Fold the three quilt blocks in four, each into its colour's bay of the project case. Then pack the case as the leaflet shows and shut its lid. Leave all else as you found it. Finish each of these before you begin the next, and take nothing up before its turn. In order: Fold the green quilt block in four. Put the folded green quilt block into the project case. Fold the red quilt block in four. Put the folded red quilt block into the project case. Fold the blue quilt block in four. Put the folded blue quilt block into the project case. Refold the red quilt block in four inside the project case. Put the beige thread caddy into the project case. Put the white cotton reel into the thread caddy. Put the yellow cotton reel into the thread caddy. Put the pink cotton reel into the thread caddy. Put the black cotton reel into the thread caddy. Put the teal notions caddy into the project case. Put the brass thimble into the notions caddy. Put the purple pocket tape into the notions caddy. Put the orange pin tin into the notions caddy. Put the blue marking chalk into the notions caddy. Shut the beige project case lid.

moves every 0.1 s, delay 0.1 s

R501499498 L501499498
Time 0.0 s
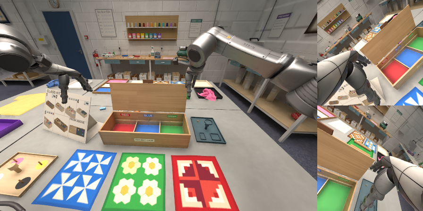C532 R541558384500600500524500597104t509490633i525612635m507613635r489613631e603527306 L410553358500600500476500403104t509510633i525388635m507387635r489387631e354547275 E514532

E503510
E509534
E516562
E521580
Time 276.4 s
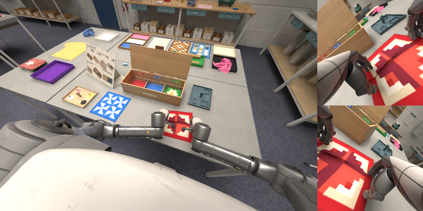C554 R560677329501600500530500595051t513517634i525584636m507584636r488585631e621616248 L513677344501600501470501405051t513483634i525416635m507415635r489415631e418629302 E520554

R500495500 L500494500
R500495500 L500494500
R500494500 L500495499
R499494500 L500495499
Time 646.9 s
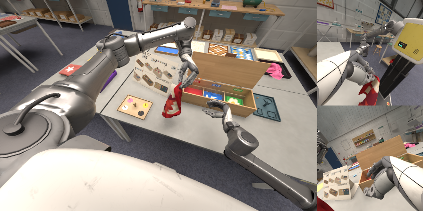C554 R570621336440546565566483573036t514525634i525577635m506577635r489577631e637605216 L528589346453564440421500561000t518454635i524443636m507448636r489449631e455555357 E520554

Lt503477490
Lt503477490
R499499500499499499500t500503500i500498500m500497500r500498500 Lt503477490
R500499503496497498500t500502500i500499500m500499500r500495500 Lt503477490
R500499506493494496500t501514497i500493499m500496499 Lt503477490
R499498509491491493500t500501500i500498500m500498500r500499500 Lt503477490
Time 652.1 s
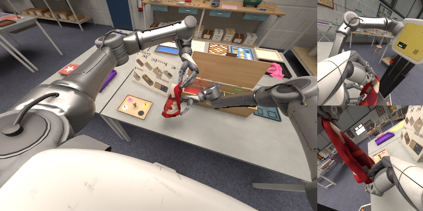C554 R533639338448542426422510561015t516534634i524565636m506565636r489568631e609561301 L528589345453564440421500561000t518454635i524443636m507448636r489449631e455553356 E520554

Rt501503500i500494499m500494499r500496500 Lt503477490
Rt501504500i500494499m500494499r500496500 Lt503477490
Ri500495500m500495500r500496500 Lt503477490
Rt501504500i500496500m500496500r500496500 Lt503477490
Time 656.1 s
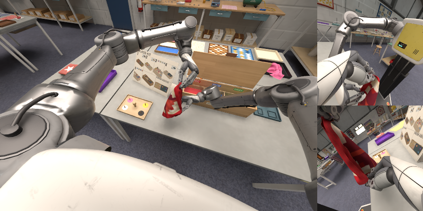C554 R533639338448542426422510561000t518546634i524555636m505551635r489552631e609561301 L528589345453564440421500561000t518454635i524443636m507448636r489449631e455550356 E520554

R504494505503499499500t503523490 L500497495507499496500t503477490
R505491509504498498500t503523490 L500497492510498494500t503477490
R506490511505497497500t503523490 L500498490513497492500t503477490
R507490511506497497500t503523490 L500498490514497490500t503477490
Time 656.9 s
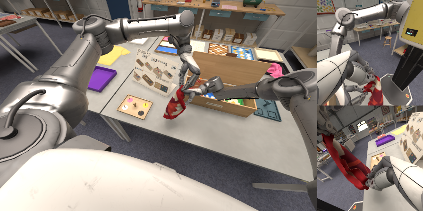C554 R538634346455553428418508557000t518546634i524555636m505551635r489552631e607557303 L530589340470587460417497556000t518454635i524443636m507448636r489449631e442541356 E520554

R508489511506497497500t502523490 L501501490514497491500t503477490
R507490510505497497500t502523490 L501502489514497490500t503477490
R507491509505497497500t502523490 L500502489514497490500t503477490
R507491508506497498500t502523490 L500503488514497490500t503477490
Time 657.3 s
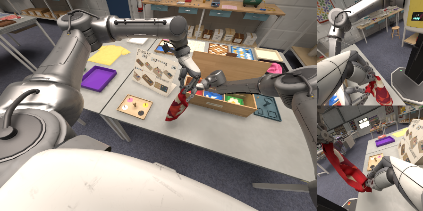C554 R542630351460561431416507554000t518546634i524555636m505551635r489552631e606554304 L531591337484596478415497552000t518454634i524443636m507449635r489449631e433537355 E520554

R507491508506497498500t502523490 L501504488514497490500t503477490
R507491508506497497500t502523490 L502504488514497491500t503477490e486494496
R507491508506497497500t502523490 L502504488515497491500t503477490e489498497
R507491508506497498500t502523490 L502505488515498491500t503477490e491504498
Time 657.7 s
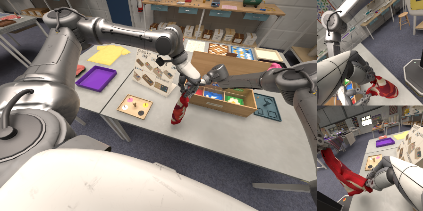C554 R545627356466568435414506551000t518546634i524555636m505551635r489552631e605550305 L532592334498600499412499548000t518454634i524443636m507449635r489449631e426534353 E520554

R506492507507497498500t502523490 L502506488515499492500t503477490
R506493507508497498500t502522490 L502509487516499494500t503477490
R508491507508497498500t502522490 L503510487516498494500t503477490e504516502
R507493505507497499500t502522490 L505510489514498494500t503477490e508492502
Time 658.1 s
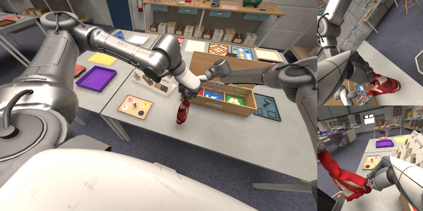C554 R548624360471575441412503548000t518546634i525556636m505551635r489552631e605548305 L534595330508597522411498546000t518454635i524443636m507449635r489449631e423538353 E520554

R505494503506498499500t502522491 L506508491513498494500t503477490e517457500
R505494503506498499500t502522491 L504507491512499495500t503477490e529431495
R506494503506497499500t502522491 L500511489512500495500t503477490e534445494
R507493504507497498500t502522490 L500514488514499495500t503477490e538469498
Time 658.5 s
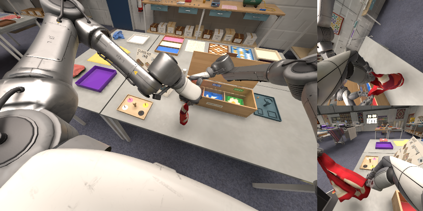C554 R551622363474581448411501545000t518546634i525556636m505551635r489552631e606545305 L536599327515590540409497542000t518454635i524443636m507449635r489449631e431523353 E520554

R507493505508497498500t502522490 L502517489515499495500t503477490e547484500
R507493505508497498500t502522490 L504518489516499494500t503477490e557490500
R507493504508497499500t502522491 L504519488516498494500t503477490e563500499
R507493503508497499500t502522491 L505519487516498494500t503477490e561515499
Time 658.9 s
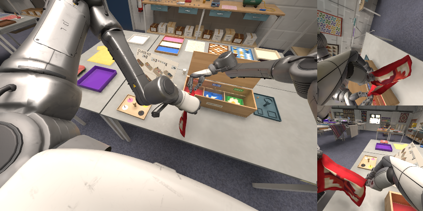C554 R554620366479587456409498541000t518547634i525556636m505551635r489552631e607542304 L537606324521578559408495540000t518454635i524443636m507449635r489449631e451514352 E520554

R508493502508497498500t502522491 L505519487516499494500t503477490e554532499
R507493503508497498500t502522490 L504520488516499494500t503477490e542549501
R504494503507497499500t502522490 L502518489514498495500t503477490e526557503
R503497502505498499500t502522490 L501514492511498496500t503477490e510553503
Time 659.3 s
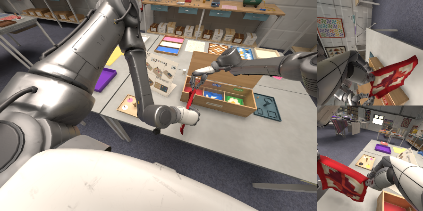C554 R557618368482592466407496536000t518547634i525556636m505551635r489552631e609539303 L539614320527560576407495537000t518454634i524443636m507449635r489449631e473526353 E520554

Rt502522491 L500508495507499497500t503477490e502534502
R500498499t502522491 Lt503477490e498513501
Rt502522491 Lt503477490
Rt502522491 Lt503477490
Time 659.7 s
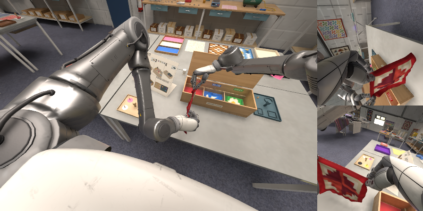C554 R558617369484594470406495534000t518547634i525556636m505551635r489552631e610538302 L539617318528550582406495535000t518454634i524443636m507449635r489449631e477541353 E520554

Rt502522490 Lt503477490
Rt502522490 Lt503477490
Rt502522491 Lt503477490
Rt502522491 L499499498t503477490
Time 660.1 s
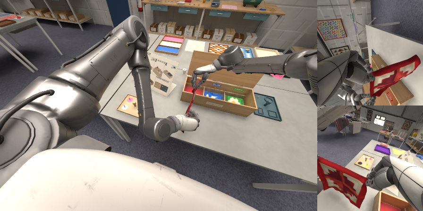C554 R558616369484594469406495534000t518547634i525556636m505551635r489552631e610537302 L539616318528550582406495535000t518454634i524443636m507449635r489449631e476541353 E520554

Rt502522491 Lt503477490
Rt502522490 Lt503477490
Rt502522490 Lt503477490
Rt502522491 Lt503477490
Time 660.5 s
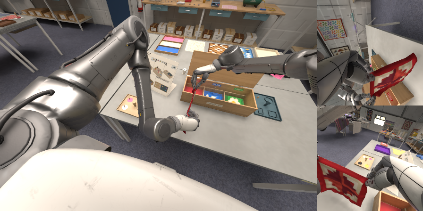C554 R558616369484594469406495534000t518547634i525556636m505551635r489552631e610537302 L539616318528550582406495535000t518454634i524443636m507449635r489449631e476541353 E520554

Rt502522491 Lt503477490
Rt502522491 Lt503477490
Rt502522490 Lt503477490
Rt502522490 Lt503477490
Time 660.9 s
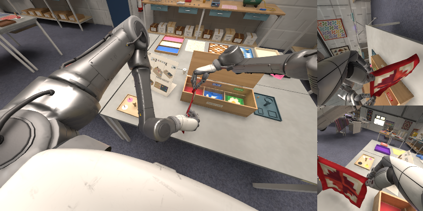C554 R558616369484594469406495534000t518547634i525556636m505551635r489552631e610537302 L539616318528550582406495535000t518454634i524443636m507449635r489449631e476541353 E520554

Rt502522491 Lt503477490
Rt502522491 Lt503477490
Rt502522491 Lt503477490
Rt502522490 Lt503477490
R501499498t502522490 L502500498t503477490
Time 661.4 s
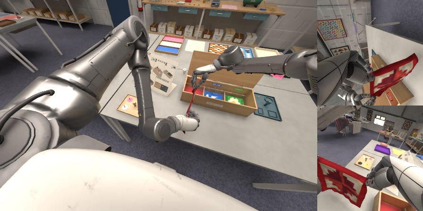C554 R558616369484594469406495534000t518547634i525556636m505551635r489552631e610537302 L539616318528550582406495535000t518454634i524443636m507449635r489449631e476541353 E520554

R507500496500500499500t502522490 L508501495t503477490e498512501
R514501493500500498500t502522491 L515502493500500498500t503477490e497520501
R520502491499500497500t502522491 L520502491499500497500t503477490e505517498
R524503490499500497500t502522491 L523503489499500497500t503477490e514512495
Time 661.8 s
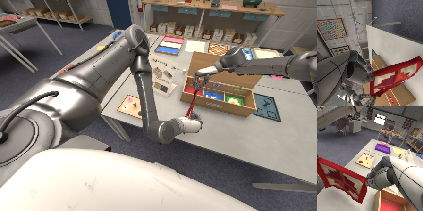C554 R563618367485594469406497534000t518547634i525556636m505551635r489552631e612538301 L544619316528550582406497534000t518454634i524443636m507449635r489449631e477547353 E520554

R526502489499500497500t502522490 L525503488499500497500t503477490e517510494
R525502489499500496500t502522490 L526503488499501496500t503477490e516509494
R524502490498500496500t502522490 L525503489499501496500t503477490e517509492
R522502491498499497500t502522491 L522502490499500497500t503477490e516508492
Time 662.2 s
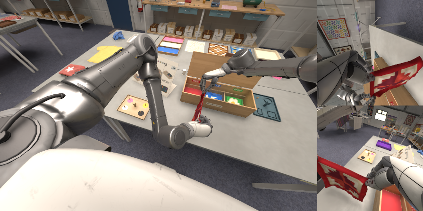C554 R573620363490594468406502535000t518547634i525556636m505551635r489552631e616536298 L555620312530550581406502534000t518454634i524443636m507449635r489449631e484552350 E520554

R518501492499499497500t502522491 L518501492499500497500t503477490e511507494
R511500494t502522491 L512501494t503477490e507504496
R504499497t502522490 L505500496t503477490
Rt502521490 Lt503477490
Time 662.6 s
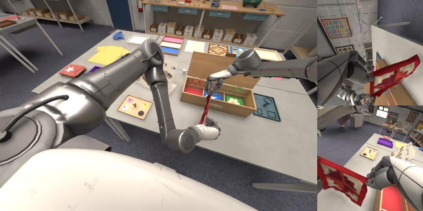C554 R581621361493594467406505534000t518547634i525557636m505551635r489552631e619535296 L562621310532550581406505534000t518454634i524443636m507449635r489449631e490555347 E520554

Rt502521490 Lt503477490
Rt502522491 Lt503477490
Rt502522491 Lt503477490
Rt502522491 Lt503477490
